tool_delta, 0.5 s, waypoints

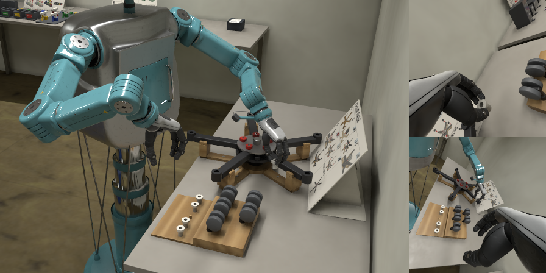R -88 572 1002, 0 100 0, 77 0 63, 46, tips 15 16 125, 23 77 125, 6 77 126. L 250 770 1344, 10 99 -10, -66 14 74, 17, tips 15 -30 124, 24 -62 126, 6 -62 125. Base. Camera 941, 1 46 89, 100 -2 0

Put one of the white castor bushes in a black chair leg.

R500500500500499500500t500500500i500500500 L388462529506500500485t501492498i499505498m500504498 B500500500
